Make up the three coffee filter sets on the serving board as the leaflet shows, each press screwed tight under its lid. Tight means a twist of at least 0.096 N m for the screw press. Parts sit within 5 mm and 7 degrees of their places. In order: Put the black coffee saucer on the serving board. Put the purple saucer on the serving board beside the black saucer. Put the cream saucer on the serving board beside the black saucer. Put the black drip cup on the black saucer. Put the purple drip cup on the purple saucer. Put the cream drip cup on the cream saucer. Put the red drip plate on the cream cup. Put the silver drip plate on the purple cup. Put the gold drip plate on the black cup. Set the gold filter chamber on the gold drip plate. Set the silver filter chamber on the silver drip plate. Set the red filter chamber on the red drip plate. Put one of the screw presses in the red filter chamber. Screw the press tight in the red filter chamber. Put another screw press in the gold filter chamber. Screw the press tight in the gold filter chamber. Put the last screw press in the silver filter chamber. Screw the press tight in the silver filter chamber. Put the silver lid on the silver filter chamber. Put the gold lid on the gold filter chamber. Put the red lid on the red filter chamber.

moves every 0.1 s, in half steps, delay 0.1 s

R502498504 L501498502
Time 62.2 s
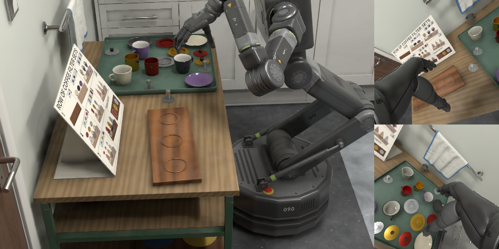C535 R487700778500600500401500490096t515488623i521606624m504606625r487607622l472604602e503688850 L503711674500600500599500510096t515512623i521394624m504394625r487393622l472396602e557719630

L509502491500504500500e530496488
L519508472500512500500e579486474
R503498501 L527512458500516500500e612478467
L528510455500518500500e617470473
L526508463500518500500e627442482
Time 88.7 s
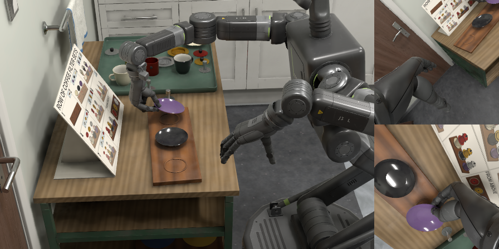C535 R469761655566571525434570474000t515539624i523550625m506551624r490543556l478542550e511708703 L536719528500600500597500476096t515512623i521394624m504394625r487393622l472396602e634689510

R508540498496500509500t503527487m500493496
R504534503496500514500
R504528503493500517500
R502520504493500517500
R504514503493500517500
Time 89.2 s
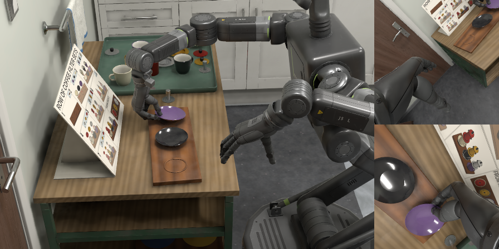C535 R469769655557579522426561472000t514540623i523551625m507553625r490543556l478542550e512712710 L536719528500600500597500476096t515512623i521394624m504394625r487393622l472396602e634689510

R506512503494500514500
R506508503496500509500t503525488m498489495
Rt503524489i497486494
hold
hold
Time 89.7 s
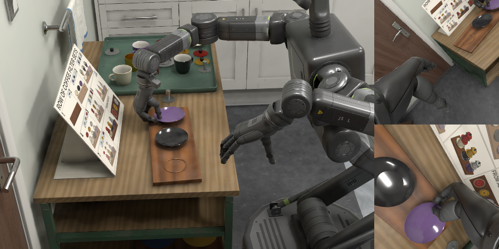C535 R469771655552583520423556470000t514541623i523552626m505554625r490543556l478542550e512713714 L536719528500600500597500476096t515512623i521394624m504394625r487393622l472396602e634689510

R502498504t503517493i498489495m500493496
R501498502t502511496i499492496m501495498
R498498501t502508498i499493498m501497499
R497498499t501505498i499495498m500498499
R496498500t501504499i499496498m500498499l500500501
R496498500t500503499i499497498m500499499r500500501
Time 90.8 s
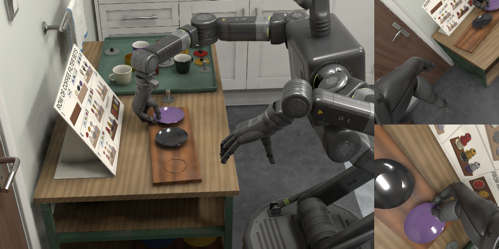C535 R468771654552583520423556470003t514537624i524554627m507556626r490543555l477542550e512713712 L536719528500600500597500476096t515512623i521394624m504394625r487393622l472396602e634689510

R499496503t501495499i500508499m500506499r500499502l501500501
R495480498t501490500i500516499m500510500r500499504l501499502e498484492
R489458497t501492500i501515498m500510500l501498505
R494430510499494503500t500497501i500507499m500505500r500498506l501498506
R505414534499488503500t500502500i500499500m500499500r500499504l500499504
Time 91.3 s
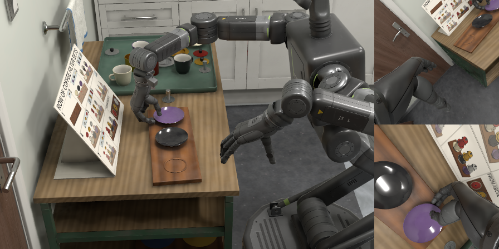C535 R466764654552583521423556470024t515528624i524568625m507566625r490542560l478540555e512709711 L536719528500600500597500476096t515512623i521394624m504394625r487393622l472396602e634689510

R516418568497482504500i500496500r500500504l500500503
R522434595497480504500t500502500r500500502l500500502
R528452615497478504500r500500502e536478601
R531460617497478504500r500500502
R533468616499478503500r500500502l501500501
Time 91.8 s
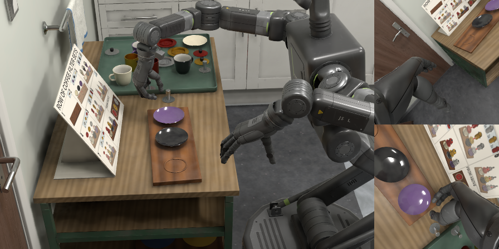C535 R471749676545585527427552456019t515530624i524564625m507564625r490541565l478540558e519703732 L536719529500600500597500476096t515512623i521394624m504394625r487393622l472396602e633689510

R531472617499478503500
R530480620496476502500r500499501l500499501
R530484623496476502500e565500583
R528488624496478502500e565498574
R524488625497478504500
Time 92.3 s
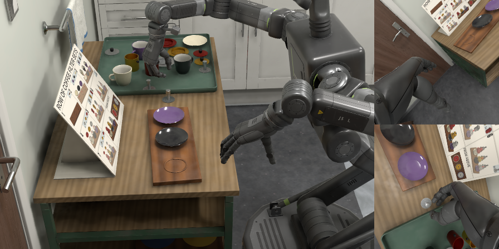C535 R477745705536587533435549442019t515530624i524564625m507564625r490540566l478539560e533703752 L536719529500600500597500476096t515512623i521394624m504394625r487393622l472396602e634689510

R529492625496478502500
R531494626496478502500l501500500
R533498625498478501500
R531502626499478503500
R533502625497476504500
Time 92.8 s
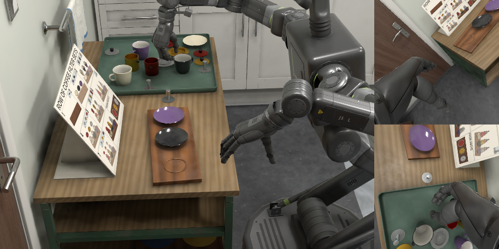C535 R483744732529588537445547431019t515530624i524564625m507564625r490540566l479539560e550705766 L536719529500600500597500476096t515512623i521394624m504394625r487393622l472396602e633689510

R534502627496476502500
R535504624496478502500
R534508622496478502500
R530512620496478502500
R528514619496476502500
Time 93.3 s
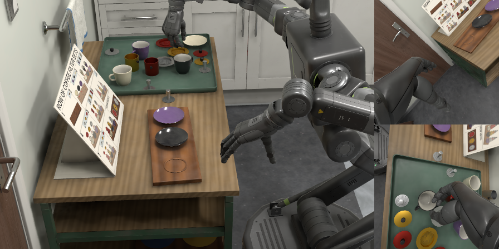C535 R492746764519590538459543419019t515530624i524564625m507564625r490540566l479539560e564706773 L536719529500600500597500476096t515512623i521394624m504394625r487393622l472396602e633689510

R528518619496476502500
R529522618496478502500
R531528617498478501500
R531530613498478501500e501496502
R528538603498478501500
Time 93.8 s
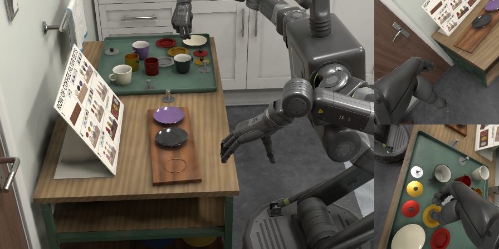C535 R498751790512592538473540412019t515530624i524564625m507564625r490540566l479539560e567707774 L536719529500600500597500476096t515512623i521394624m504394625r487393622l472396602e633689510

R522542588496480502500
R513548559498484501500
R506546533500488500500
R500530513
hold
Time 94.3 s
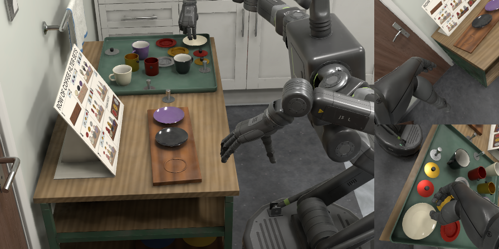C535 R502763806506593537485538409019t515530624i524564625m507564625r490540566l479539560e563708772 L536719529500600500597500476096t515512623i521394624m504394625r487393622l472396602e633689510

hold
hold
hold
hold
R498498496
R497498495
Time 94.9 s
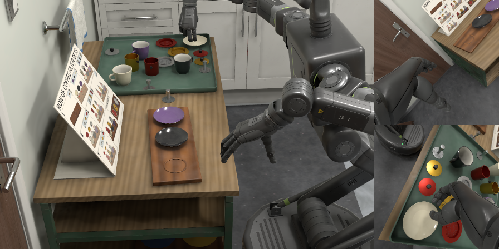C535 R501763806506593537485538409019t515530624i524564625m507564625r490540566l479539560e563708772 L536719529500600500597500476096t515512623i521394624m504394625r487393622l472396602e633689510

R497498495500498500500
hold
hold
hold
R500520500
R500540500
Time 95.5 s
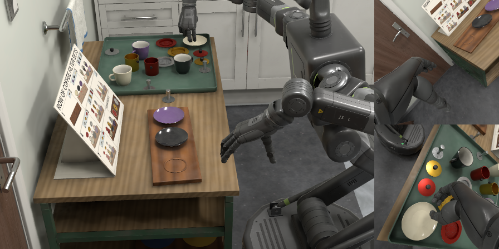C535 R501763806506593537486538409019t515530624i524564625m507564625r490540566l479539560e563709772 L536719529500600500597500476096t515512623i521394624m504394625r487393622l472396602e633689510

R502550499
R502540499
R503528501
R502516504
R502506508
